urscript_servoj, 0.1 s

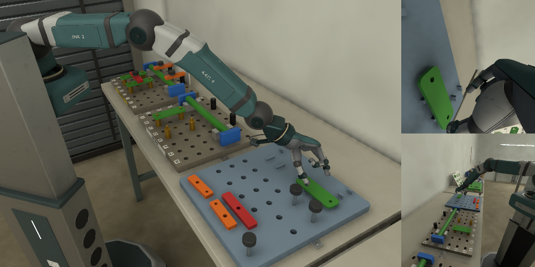R joints 84 79 55 -6 -55, 117 -786 936, -45 -47 -76, 73 -69 -1, 38, tips 15 10 124, 15 83 125, 6 43 74. Torso joints 814. Base. Camera -611 -736 1529, 78 30 -54, 32 -94 -6
servoj([1.4742, 1.3837, 0.9519, -0.1116, -0.9656])
rq_move(155)
set_thumb([0.015, 0.010, 0.124])
set_index([0.015, 0.083, 0.125])
set_middle([0.006, 0.043, 0.074])
set_torso([0.814])
set_base([0.000, 0.000, 0.0000])

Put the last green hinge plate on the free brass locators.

servoj([1.4770, 1.4827, 0.8568, -0.1260, -0.9724])
rq_move(154)
set_thumb([0.015, 0.011, 0.124])
set_index([0.015, 0.084, 0.125])
set_base([0.000, 0.000, 0.0004])
